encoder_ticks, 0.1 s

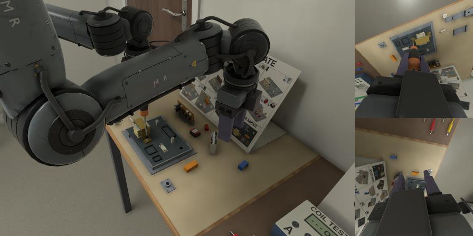R joints -2 8 -12 100 48 -100 36, 399 -270 233, 0 0 -100, -94 -33 0, 52. L joints 5 3 -59 92 70 -96 139, 308 5 206, 0 0 -100, 51 86 0, 28. Torso joints 782. Base. Camera 47 -577 630, 43 65 -63, 84 -55 0
2023,2136,1915,3190,2589,912,2455,52,2102,2078,1373,3095,2841,958,3626,28,782,0,0,2048

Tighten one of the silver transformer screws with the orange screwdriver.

2022,2137,1915,3191,2589,911,2455,52,2087,2064,1391,3082,2835,979,3612,0,782,0,0,2048
